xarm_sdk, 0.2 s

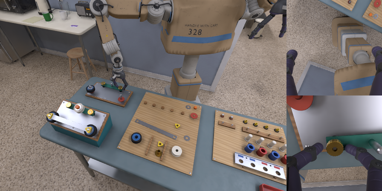R 109 -513 933, 0 0 -100, -56 -83 0, 38, tips 0 -27 146, 0 27 146. L 282 200 1341, 0 0 -100, 0 -100 0, 126, tips 0 75 146, 0 -74 147. Base. Camera 915 -449 1653, -70 8 -71, 11 99 0
right.set_servo_cartesian([108.8, -513.3, 933.4, 180.0, 0.2, -34.3])
right.set_gripper_position(253)
right.move_thumb(0.0, -27.4, 145.9)
right.move_index(0.0, 26.7, 146.3)
left.set_servo_cartesian([282.0, 200.5, 1340.7, -179.9, 0.1, 0.1])
left.set_gripper_position(850)
left.move_thumb(0.0, 74.6, 146.0)
left.move_index(0.0, -74.0, 146.6)
base.move(0.0, 0.0, 0.0)

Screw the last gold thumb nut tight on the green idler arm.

right.set_servo_cartesian([108.9, -513.3, 933.7, 180.0, 0.2, -32.3])
right.set_gripper_position(251)
right.move_thumb(0.0, -26.8, 145.9)
right.move_index(0.0, 27.5, 146.2)
left.set_servo_cartesian([282.2, 200.4, 1340.9, -180.0, 0.1, 0.1])
base.move(-0.1, 0.1, 0.0)
